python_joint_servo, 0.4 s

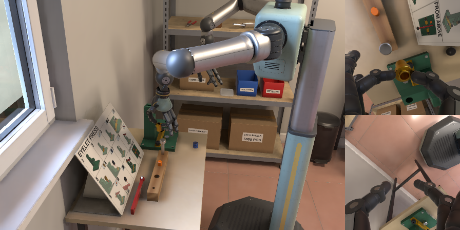R joints 98 51 -115 120 -71 -5 3, 431 -249 203, 0 0 -100, -90 44 0, 39, tips 0 -29 145, 23 102 129, 0 27 147, -23 102 129. L joints 85 52 -103 111 -73 -14 -41, 486 271 174, 10 3 -99, 99 -14 9, 23, tips 0 23 129, 23 -78 145, 0 -18 130, -23 -78 145. Torso joints 823. Base. Camera -59 1522 944, 32 -83 -47, -93 -37 1
right.servo_j([1.710, 0.887, -2.009, 2.098, -1.242, -0.087, 0.058])
right.gripper.move(0.039)
right.move_thumb(0.000, -0.029, 0.145)
right.move_index(0.023, 0.102, 0.129)
right.move_middle(0.000, 0.027, 0.147)
right.move_ring(-0.023, 0.102, 0.129)
left.servo_j([1.486, 0.907, -1.802, 1.929, -1.278, -0.252, -0.712])
left.gripper.move(0.023)
left.move_thumb(0.000, 0.023, 0.129)
left.move_index(0.023, -0.078, 0.145)
left.move_middle(0.000, -0.018, 0.130)
left.move_ring(-0.023, -0.078, 0.145)
torso.move(0.823)
base.move(0.000, 0.000, 0.000)

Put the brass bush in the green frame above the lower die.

right.servo_j([1.713, 0.890, -2.008, 2.102, -1.245, -0.084, 0.060])
right.move_middle(0.000, 0.028, 0.146)
right.move_ring(-0.023, 0.103, 0.129)
left.servo_j([1.562, 0.640, -1.906, 1.935, -1.244, -0.291, -0.709])
left.gripper.move(0.008)
left.move_thumb(0.000, 0.015, 0.125)
left.move_middle(0.000, -0.006, 0.125)
left.move_ring(-0.023, -0.077, 0.145)
torso.move(0.822)
